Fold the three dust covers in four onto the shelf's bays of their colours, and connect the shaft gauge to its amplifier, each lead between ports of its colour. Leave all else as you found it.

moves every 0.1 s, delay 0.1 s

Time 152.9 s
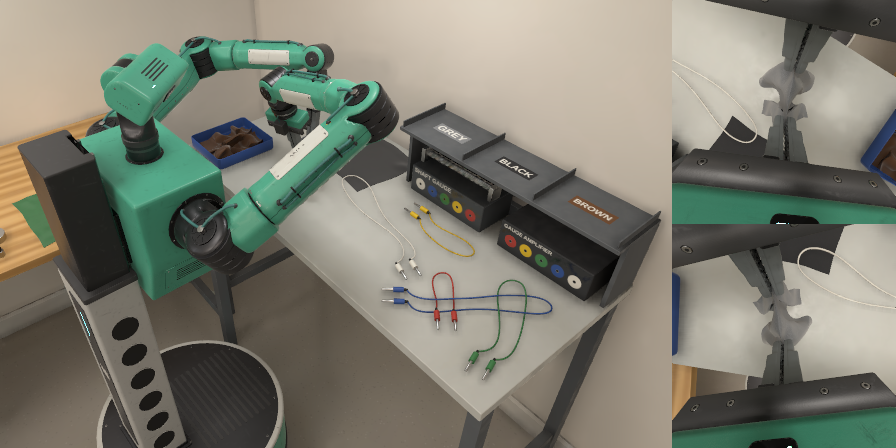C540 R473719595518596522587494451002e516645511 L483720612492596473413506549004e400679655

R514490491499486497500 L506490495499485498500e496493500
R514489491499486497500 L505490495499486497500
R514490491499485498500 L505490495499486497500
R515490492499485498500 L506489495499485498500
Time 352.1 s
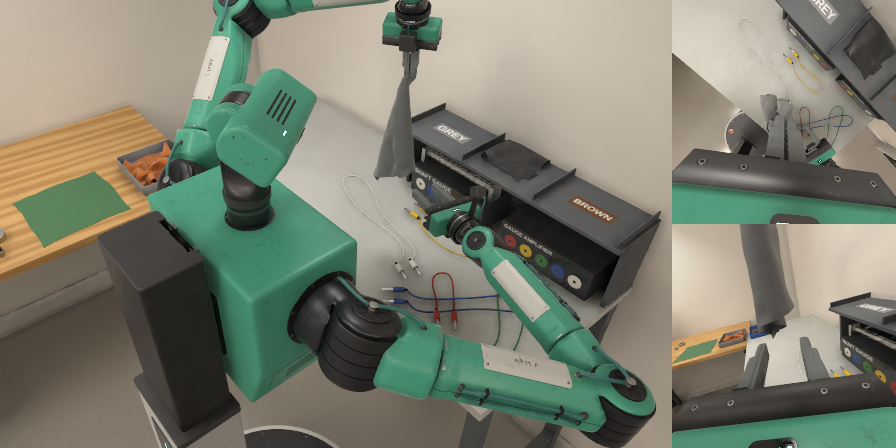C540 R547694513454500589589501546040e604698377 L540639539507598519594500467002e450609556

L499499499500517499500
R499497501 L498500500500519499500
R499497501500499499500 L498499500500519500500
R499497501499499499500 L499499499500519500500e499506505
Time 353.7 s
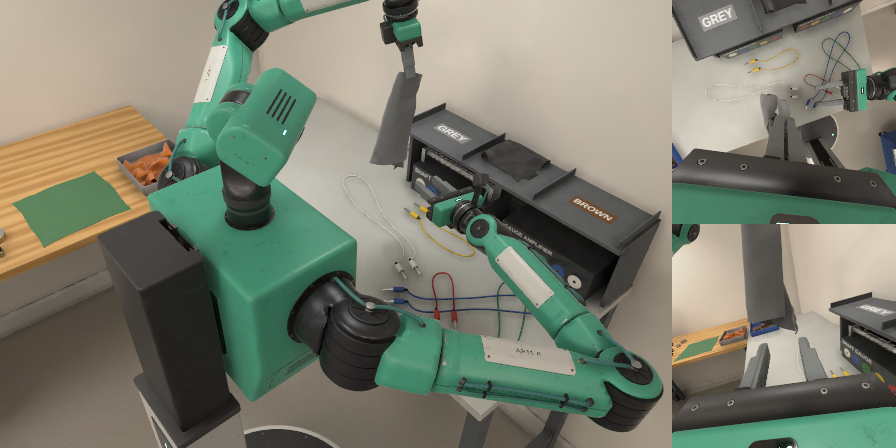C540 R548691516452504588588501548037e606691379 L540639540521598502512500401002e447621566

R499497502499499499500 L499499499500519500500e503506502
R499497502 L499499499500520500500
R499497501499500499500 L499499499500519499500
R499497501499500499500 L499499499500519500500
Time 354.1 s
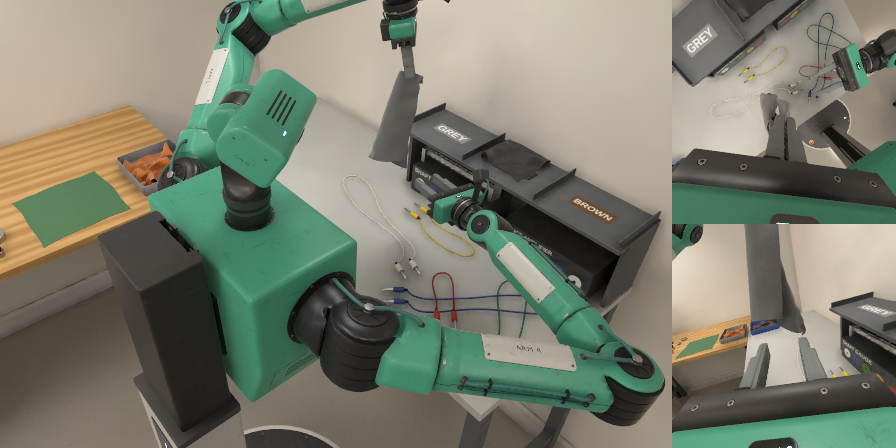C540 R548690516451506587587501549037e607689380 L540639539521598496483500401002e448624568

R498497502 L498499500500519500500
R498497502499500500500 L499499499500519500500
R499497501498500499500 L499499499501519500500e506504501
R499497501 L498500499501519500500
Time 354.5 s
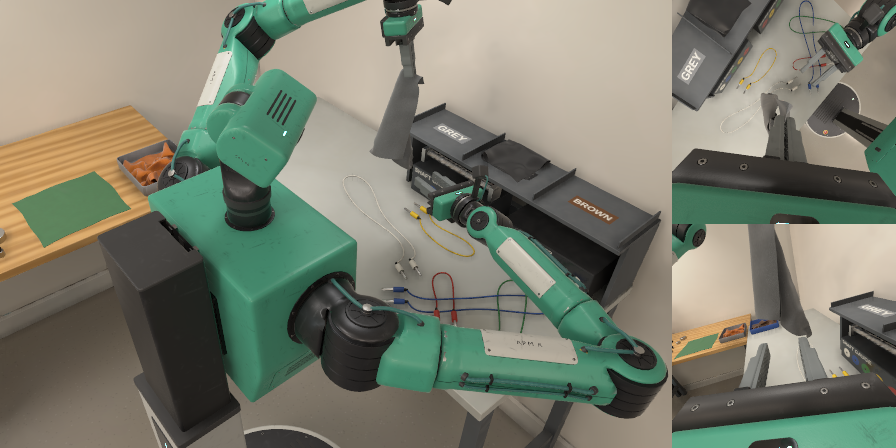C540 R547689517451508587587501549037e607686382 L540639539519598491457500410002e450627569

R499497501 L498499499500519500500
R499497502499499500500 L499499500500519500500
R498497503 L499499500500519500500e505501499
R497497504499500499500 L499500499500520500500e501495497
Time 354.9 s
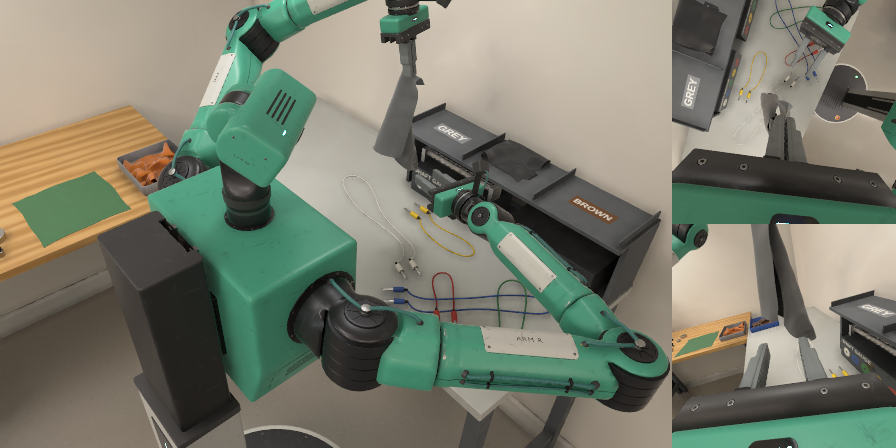C540 R548688518451510586587501549037e607683383 L540639540516598486433500426002e452629570

R496497505 L498499498500519499500
R495496506 L498499498500519499500e506501499
R496498507 L499499499500519500500e504495496
R496497508500500500497 L500499499500519500500e504493495
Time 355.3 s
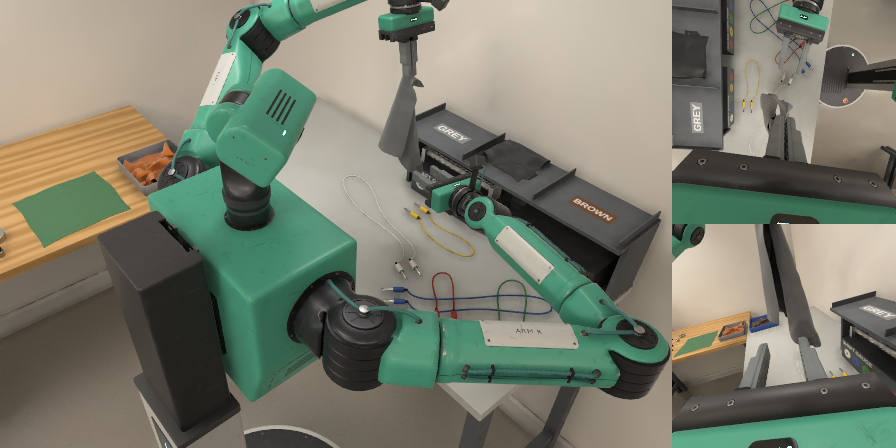C540 R546687521451511586587501549037e608680386 L540639539512598482415501448002e453628569

R496497507 L499499499500519500500
R495497507 L498499499500519500500e507498497
R495498507 L499499500500519500500e505494495
R495497507 L499498499500519500500
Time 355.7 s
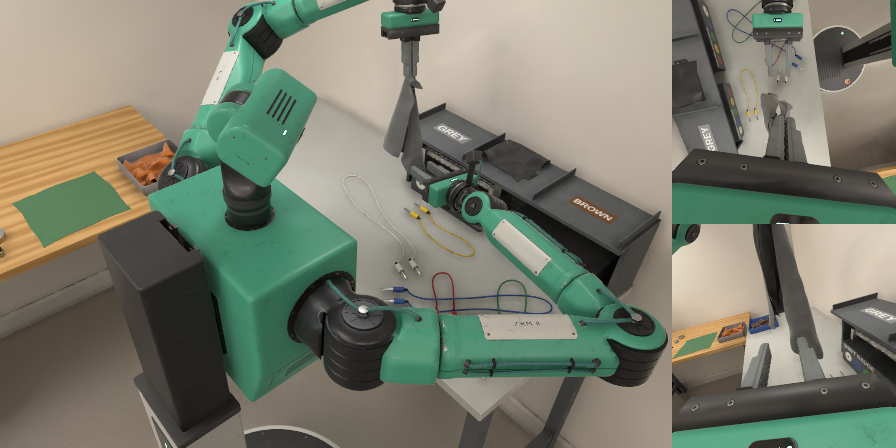C540 R545687524451511586587501549034e608678390 L540639539507598480405500470002e454626568

R496497507 L499500499501519500500e505494494
R496497507 L499500499501519500500e504493494
R496497507 L498499499500519500500
R495497506 L498499499500517500500e507498496
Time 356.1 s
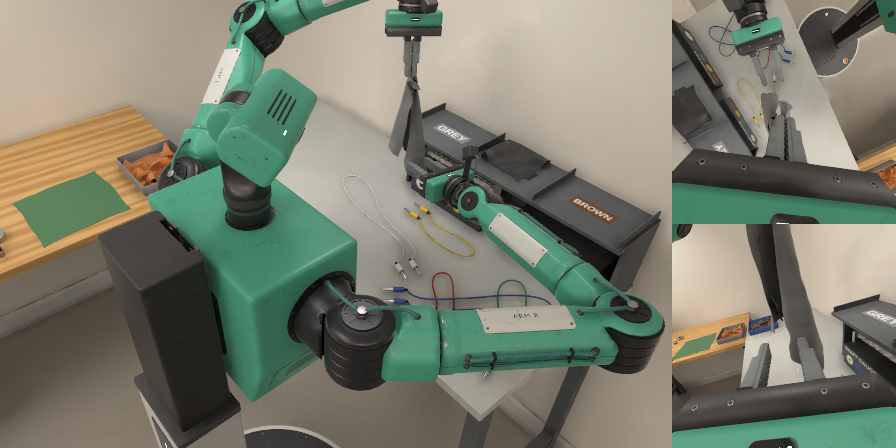C540 R544686528451511586587501549034e608675394 L540639539500598480400500501002e456623565

R497498505 L499500500500513500500e503494495
R498498502 L499498499500509499500
R498499500
L499499499e502499498
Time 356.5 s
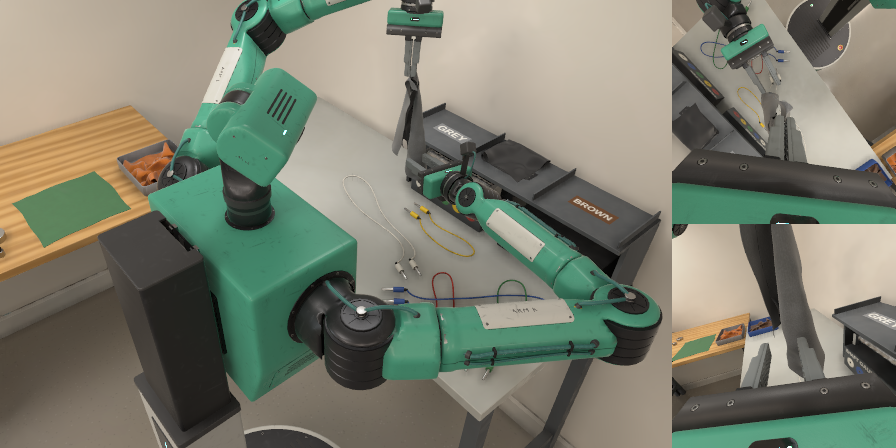C540 R543685529451511586587501549034e608674396 L540639539497598480402501519002e457621564

Le502498498
hold
hold
hold
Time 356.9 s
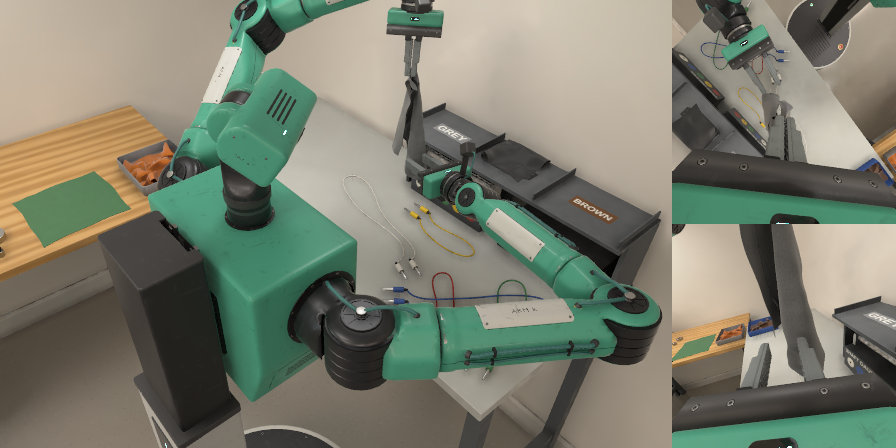C540 R543686530451511586587501549034e608674396 L540639539497598480402501519002e456621564

hold
hold
R496498500500501500497
R493498502
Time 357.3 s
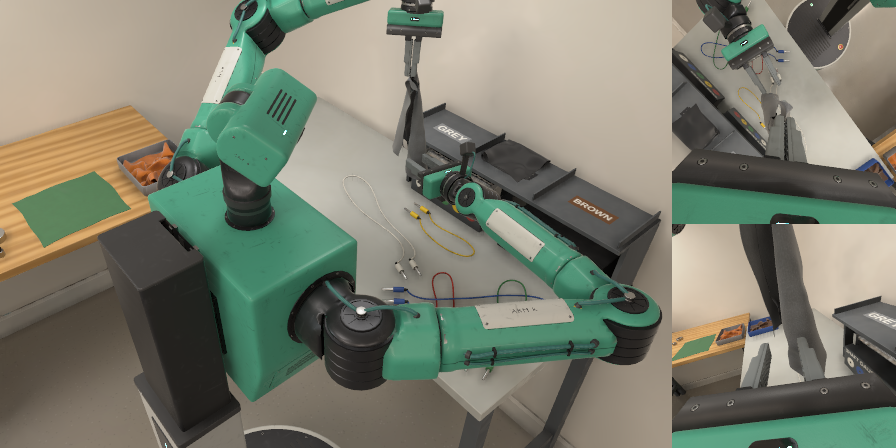C540 R543686530451511587587501549034e608674396 L540639539497598480402501518002e456621564

R489497504501502500494
R486498505500504500490e496467515
R485497506500504500500e493464520
R486498508500504499500e492469521
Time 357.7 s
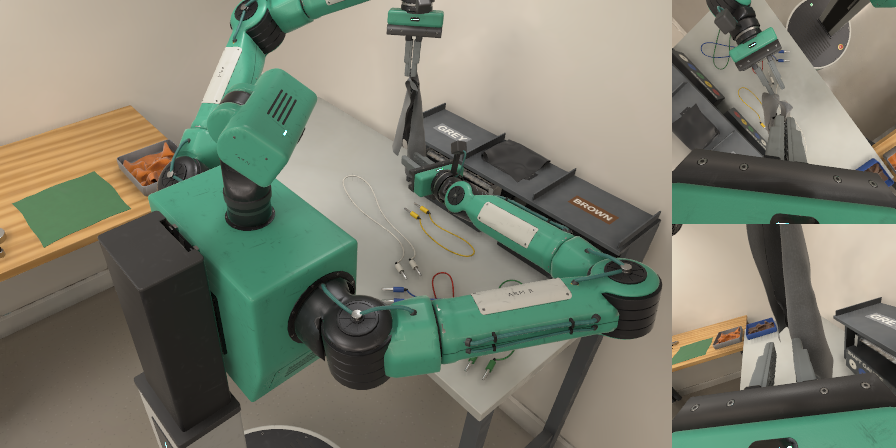C540 R538685531454511588589502546021e607664400 L540639539497598480402501518002e456621564

R488500511e493481521
R490501513e495491519
R491500514
R492500514
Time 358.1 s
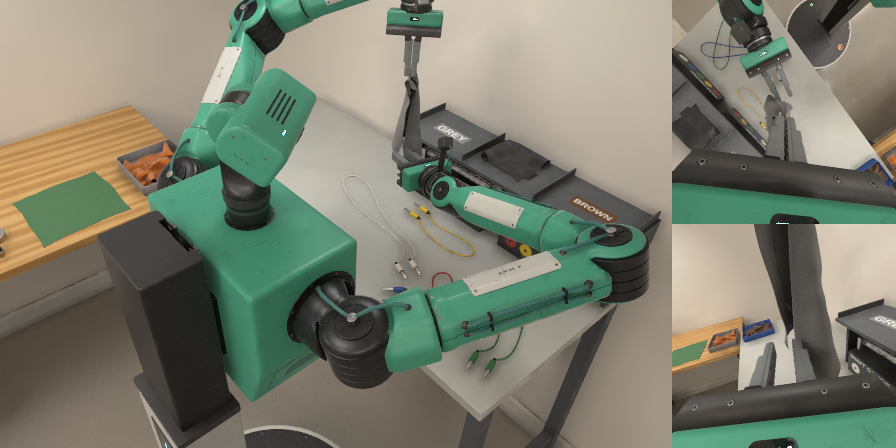C540 R534686537457511590590501543021e604654409 L540639540497598480402501518002e456621564

R491501514
R492501513
R494501509
R496500506 L499499499
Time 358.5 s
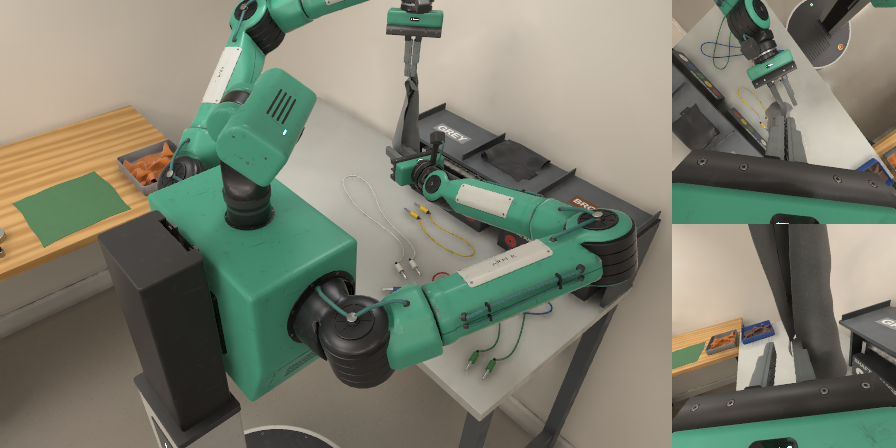C540 R531686543457511589590501543021e601652416 L540639540497598480402501518002e456621564

hold
hold
hold
R499499499
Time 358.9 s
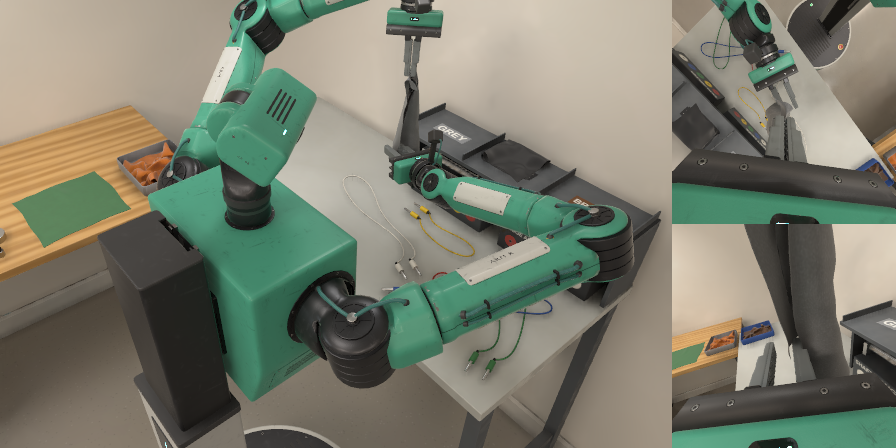C540 R530687544457511590590501543021e601652418 L540639540497598480402501518002e456621564

hold
R500499499
hold
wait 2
R499499499500500500479
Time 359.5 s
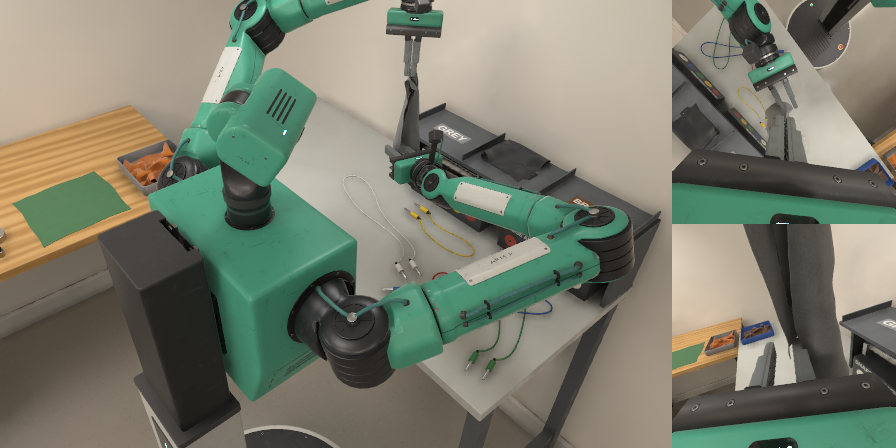C540 R531687544457511590590501543021e601652418 L540639540497598480402501518002e456621564

hold
hold
hold
hold
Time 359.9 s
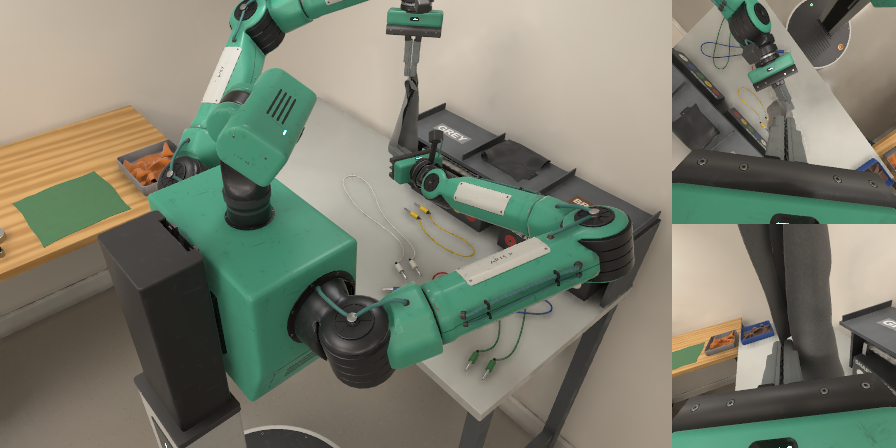C540 R531687544457511590590501543002e601652418 L540639540497598480402501518002e456621564

hold
hold
hold
hold
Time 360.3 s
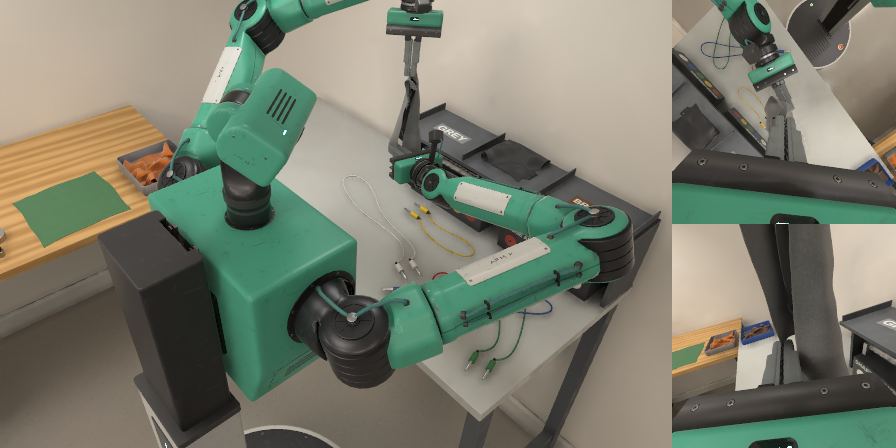C540 R531686544457511589590501543002e601652418 L540639540497598480402501518002e456621564

hold
hold
hold
R502497494499499500500 L499500499500499500500
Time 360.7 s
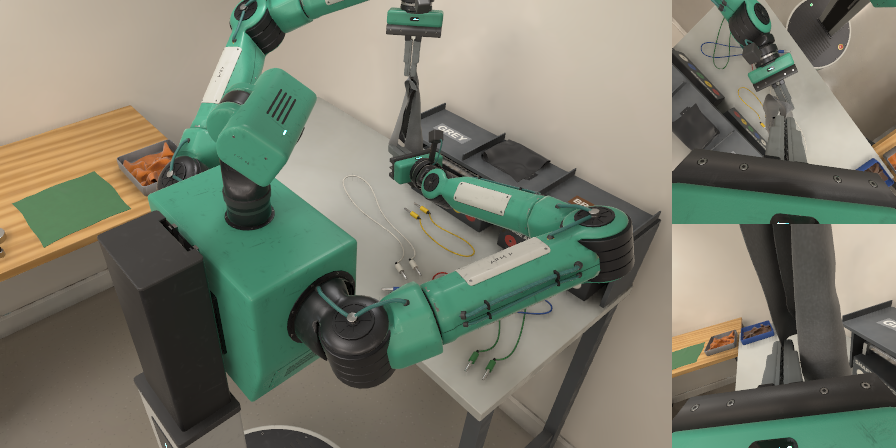C540 R531687544457511589590501543002e601652418 L540639540497598480402501518002e456621564

R506495489498498499500 L498501500499496500500
R512492481497495498500 L497501501498493501500
R515490475496493498500 L496502502498490501500
R520489471495492497500 L496503503498488500500
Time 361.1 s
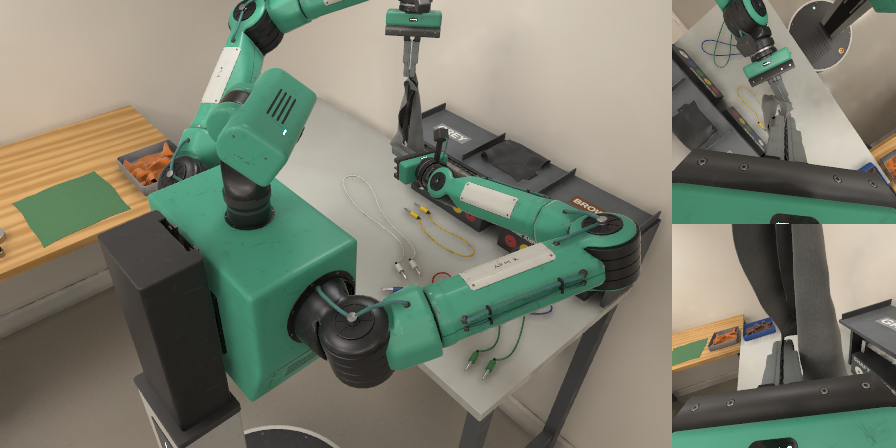C540 R533685540454514588589501546002e603654412 L539639540498598478401501513002e455621564

R520488470494491497500 L495504503498488500500
R519487472492492496500e506517470 L495505504497488500500
R516485476491493494500 L496507504497488500500
R512481481490495492500 L495509504496488499500e488505506
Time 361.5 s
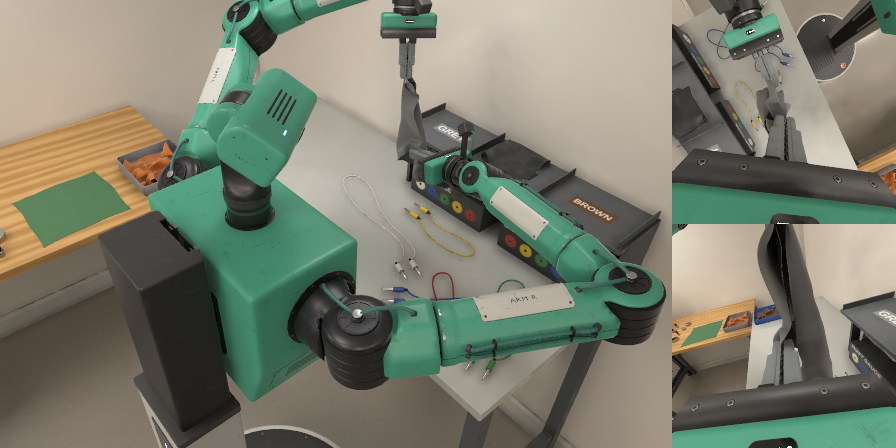C540 R542680528445524580583501556002e607664397 L538642542502597475400501495002e451623567

R510480484488496491500 L495511503496488499500
R510479485487497491500 L495511503496488499500
R510479485487497491500 L496512502496488499500
R511480485487497490500 L497512502496488499500
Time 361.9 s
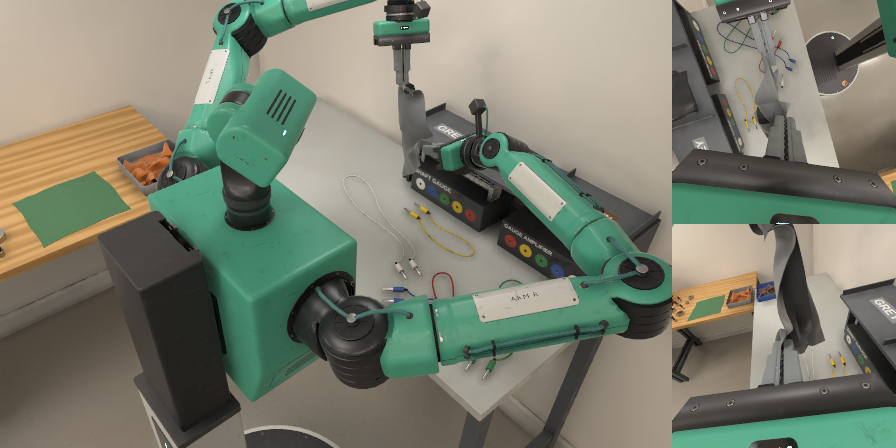C540 R548673521445544571580501561002e605652392 L536646544508595470403501478002e445626570

R510480485487497490500 L497513502496488499500
R509479486487497490500e489468505 L496514502496489498500
R508480487487498490500 L496514501495490498500
R506481489487499490500 L497514500495491498500
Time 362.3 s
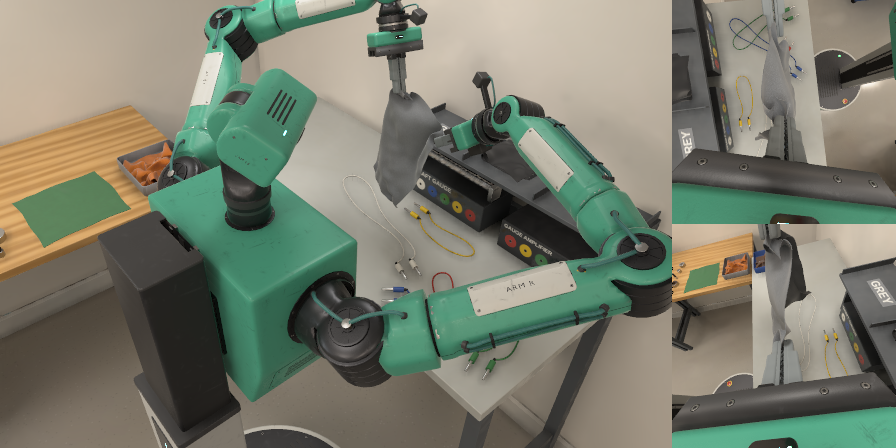C540 R553665515451564559577501563002e602639392 L535652545515593466408501461002e439630573

R505482491487499490500 L498516499495491497500e487510506
R505482492487499489500 L498517498494491497500
R505482492487499489500 L498516498494492497500
R505482492487500490500 L498516499495492497500
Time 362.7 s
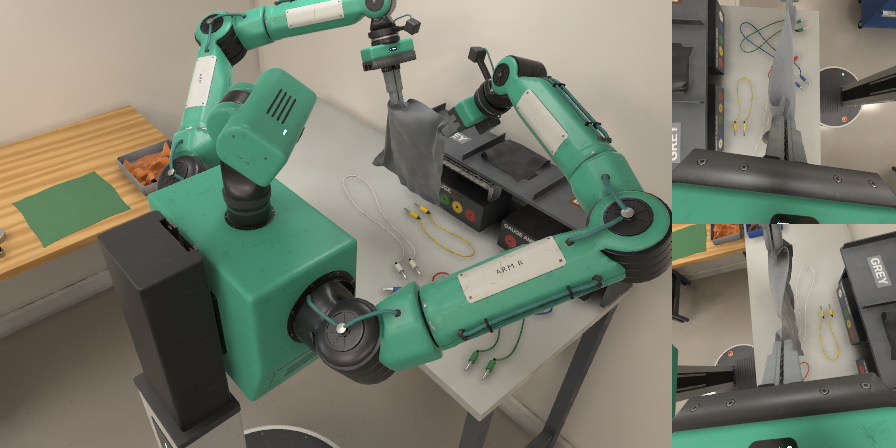C540 R556657511462581545577501564002e596627396 L535659545523589461414501449002e432635576

R505483492488500491500e483477515 L498514499496492497500
R503486493491500493500 L498511499497494498500
R502490494495499495500 L498507499498497499500
R502494495498499497500 L499504499499498499500
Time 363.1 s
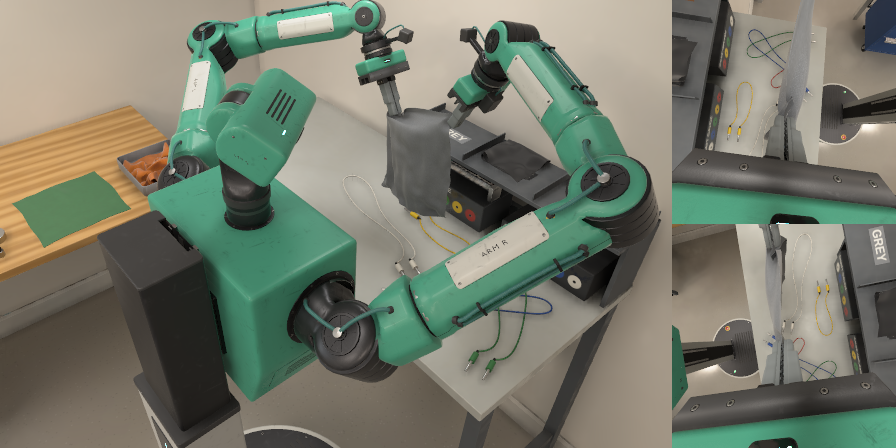C540 R558651509473591530577502563002e589617401 L534665544532585458419501441002e427640578

hold
R502498497500500500500 L499500500501500501500
hold
hold
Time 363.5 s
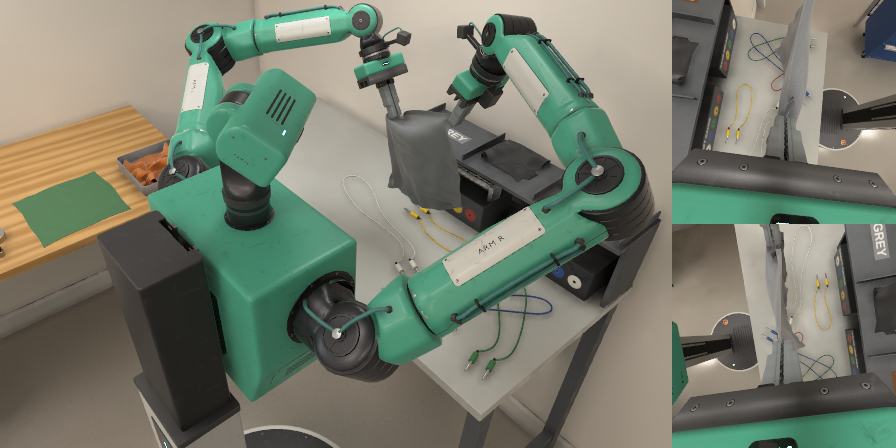C540 R558650508476593528577501564002e588616402 L534666544534584457420501439002e426641578

hold
L498501501501500501518
hold
R500498498
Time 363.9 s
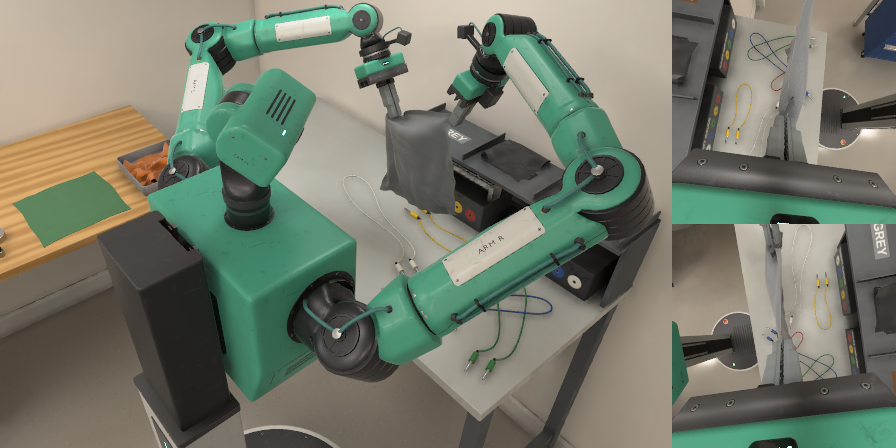C540 R559650508476593528577501564002e588616402 L534666544533584457420500439010e426641578

hold
L499498498501500500516
L498497500
hold
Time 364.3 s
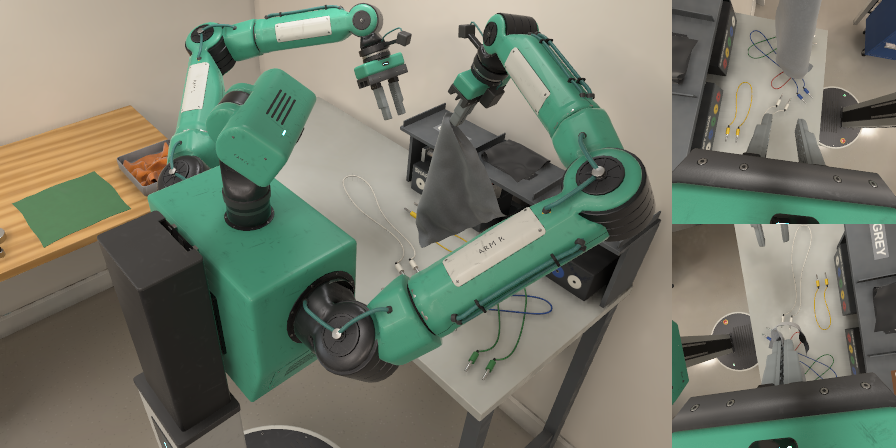C540 R559650508475593528577501564002e588616402 L534666545533584458420500439036e426641578

hold
hold
hold
hold
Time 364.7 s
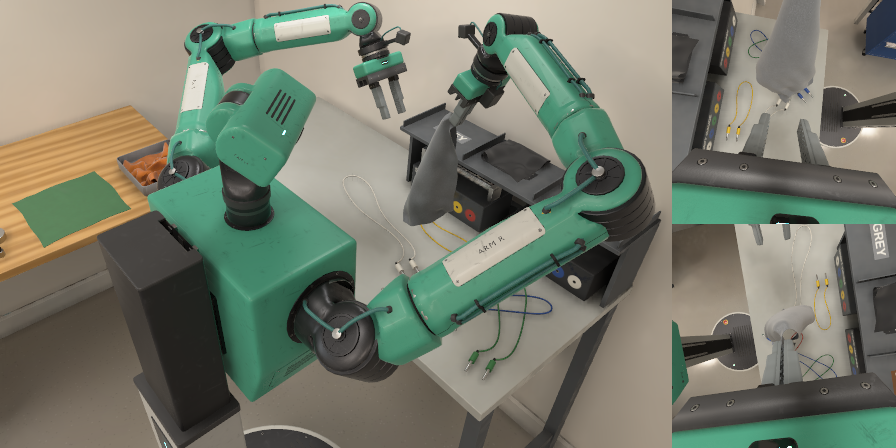C540 R559650508475593528577501564002e588616402 L534666545533584458421501439036e426641578

hold
L500498498
hold
hold
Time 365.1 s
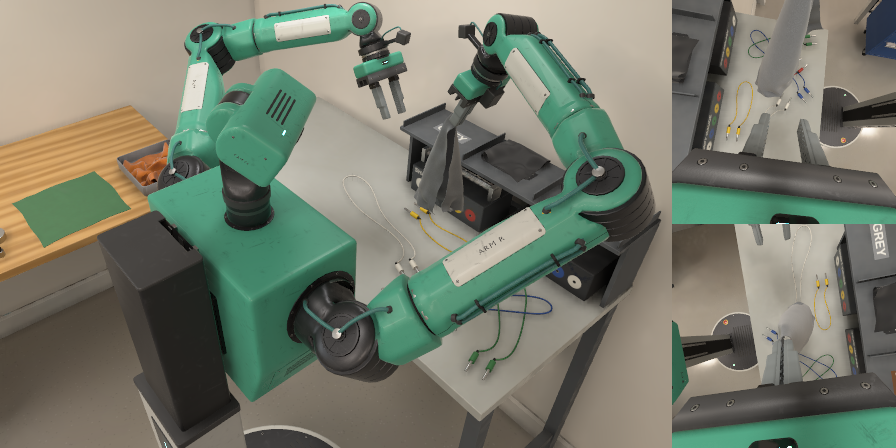C540 R559650508475593528577501564002e588616402 L534666545533585458420501439036e426641578

hold
hold
hold
hold
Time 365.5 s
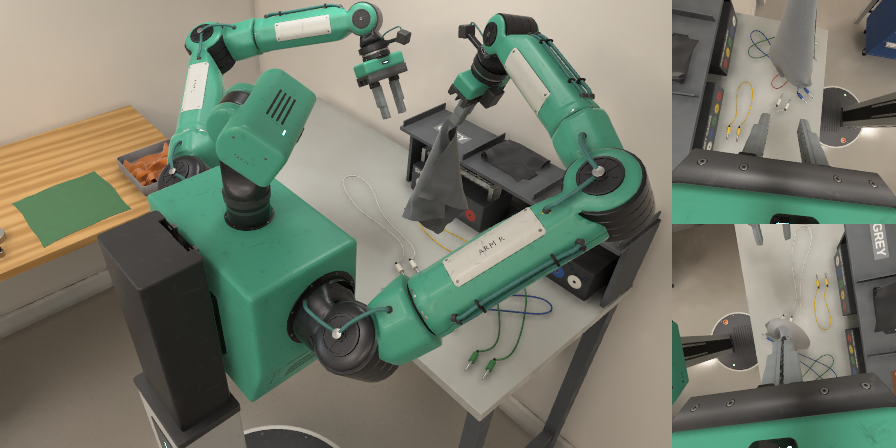C540 R559650508475593528577501564002e588616402 L534666545533585458420501439036e426641578

L497501501498500499500
R500499498499500499500 L493502505496500497505e489509503
R499498498497500498500 L488505511492499494500e479516504
R499498499496500497500 L484507515489498491503e472524505
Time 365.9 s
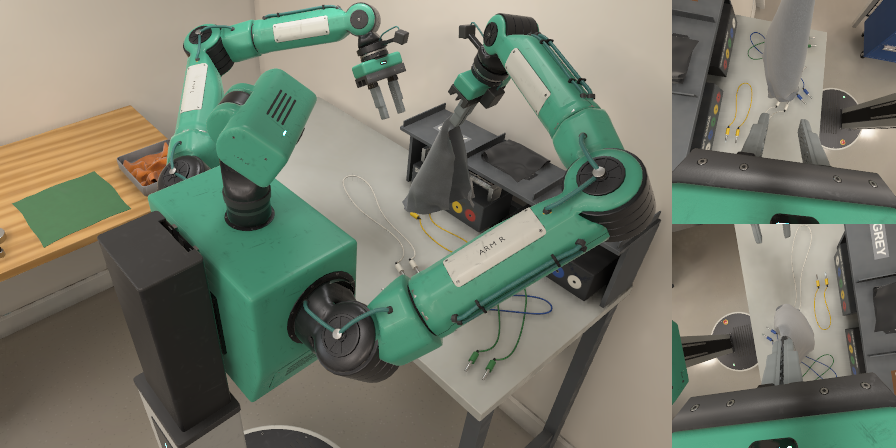C540 R559650508476593528577501564002e588616402 L533666546534583456420500439041e424642579

R499498499496500496500 L481508518488498490500e468528504
R500497498496500496500 L481508518487499490500e469528502
R500498497496500496500 L485512513487499489500
R501499497496500497500 L490517507487499489500
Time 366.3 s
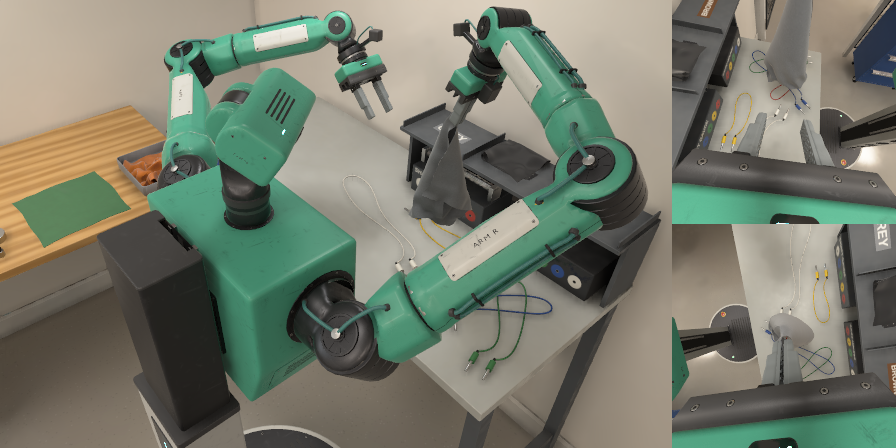C540 R559649508481596522577501564002e586613405 L526670554546568443422501438044e410653580

R501499497496500497500 L496522500487499490500
R501499498497500497500 L500526495486499489503
R500499498497500498500 L502528493486499489500
R500499497498500498500 L502528493487499489500
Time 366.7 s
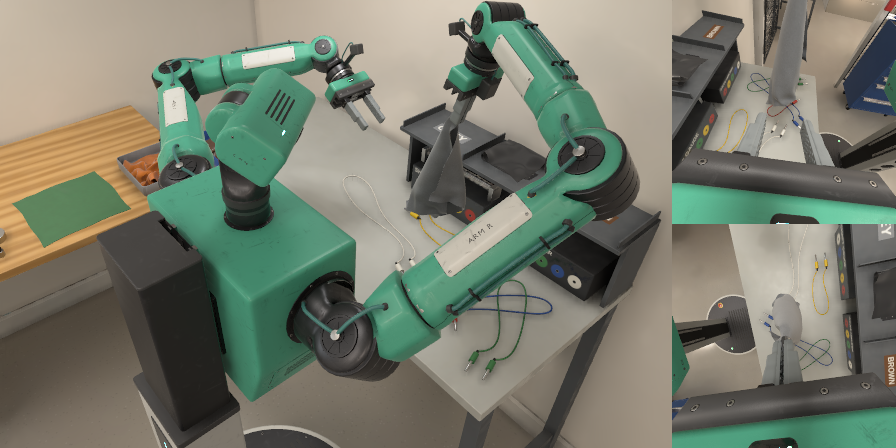C540 R559649508485597517577501563002e584612407 L523680555556548433423501436047e401665580

R500498497498499498500e499500503 L502528492487499489500e495528499
R500498497497499498500e495496506 L502527492487499490500e497532499
R499499498497500498500 L502523494489499491500e500531499
R499499499 L501519495491499492500e499534497
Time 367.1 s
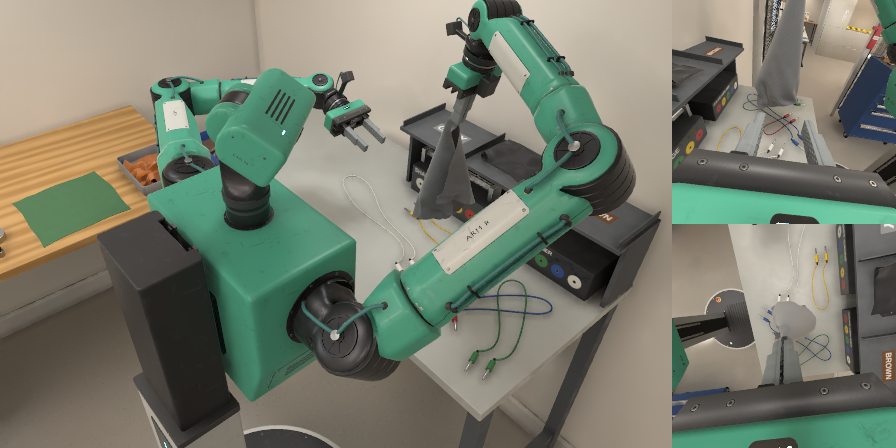C540 R560649507488598513577501564002e582610409 L524692552563525426424501435047e397677579

R500499498499500499500 L501516495492499493500e501537496
R501499497499500499500 L501514495493500495500e502533496
R501500498499500499500 L500511496495500496500e502528496
L500505498e501516497
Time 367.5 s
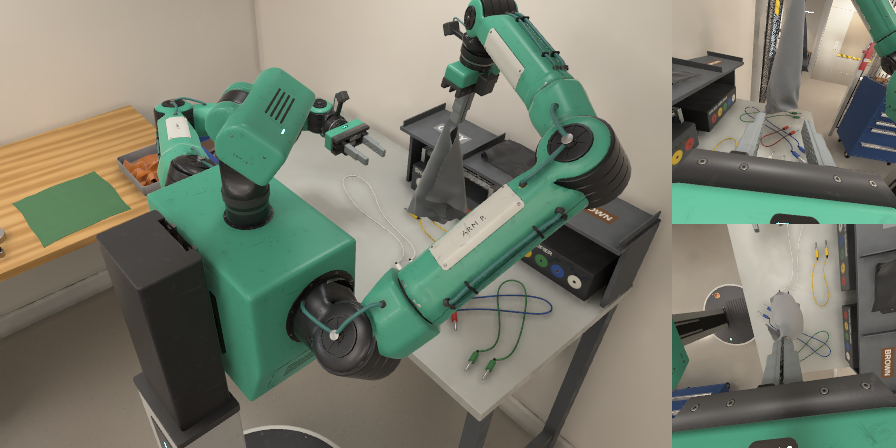C540 R559649507490599511577501564002e581609410 L525700551565510425424500434047e397691577

R499499498
hold
L500499498500500500500
hold
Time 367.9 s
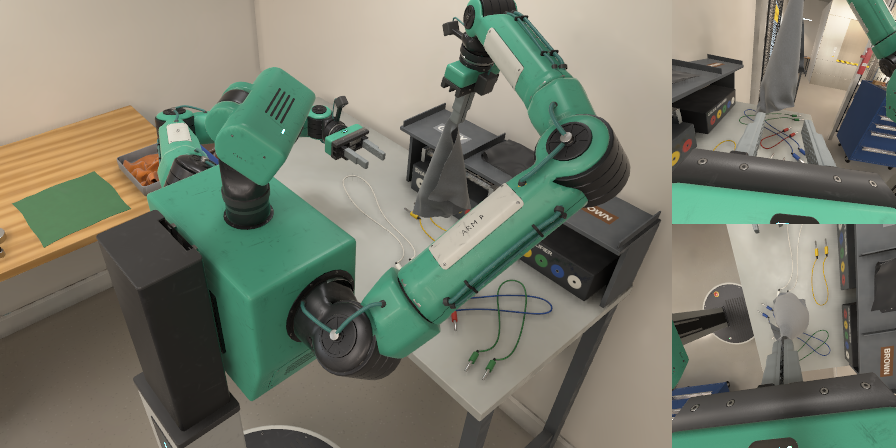C540 R559649507490599510577501564002e581609410 L525701551566507425425501434047e397694577

hold
hold
R500499498
hold
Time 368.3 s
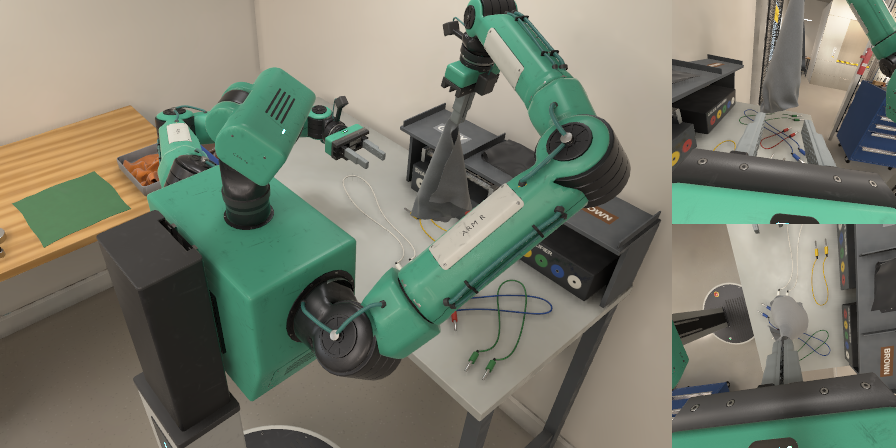C540 R559649507490599510577501564002e581609410 L525702551566507425425501434047e397694577

hold
hold
hold
hold
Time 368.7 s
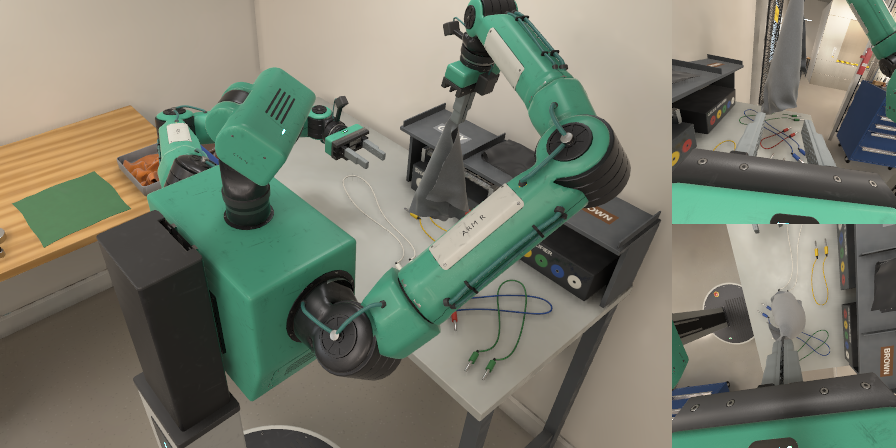C540 R560648507490599510577501564002e581609410 L525701551566507425425501434047e397694577

hold
hold
L500497493500499500497
L500495488500497500500e497504498
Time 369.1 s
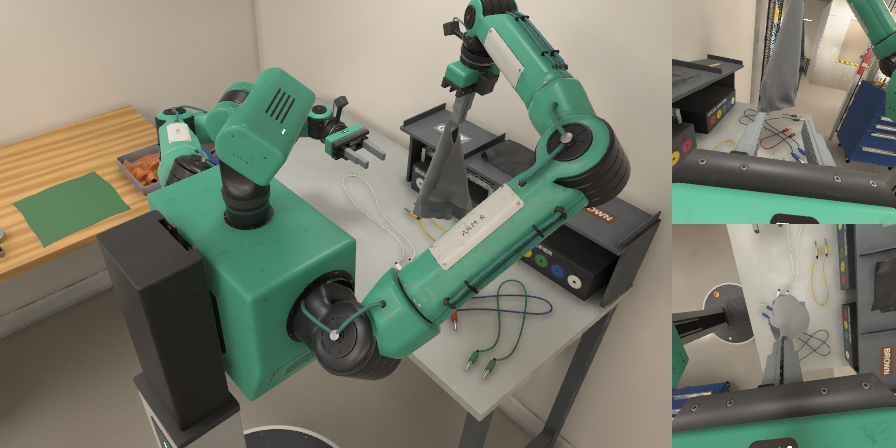C540 R560648507490599510577501564002e581609410 L525701551566507425425501434047e397694577

L500493480500495500500e493508496
L501491473500494500496e491510495
L501489469500493500500e492509495
L501488468500492500500e493509495
